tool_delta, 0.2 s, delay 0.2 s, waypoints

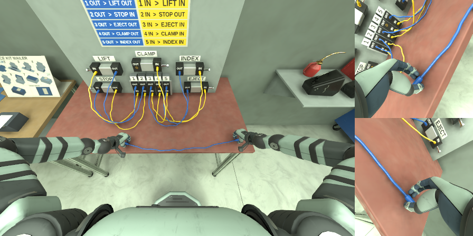R 366 714 353, 7 100 2, -22 -1 97, 21, tips 12 22 105, 20 55 105, 5 56 105, -8 33 55. L -306 714 327, -8 100 3, -29 1 -96, 21, tips 12 -23 104, 19 -56 105, 6 -56 105, -8 -34 55. Base. Head 0 54. Camera 1547, 0 81 58, 100 0 0

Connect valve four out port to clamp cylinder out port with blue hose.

R500498507501500500493t501504500i500496500m500495500r500500500 L501501505499500500494t501496500i500503501m500505500r500500500 B500500500
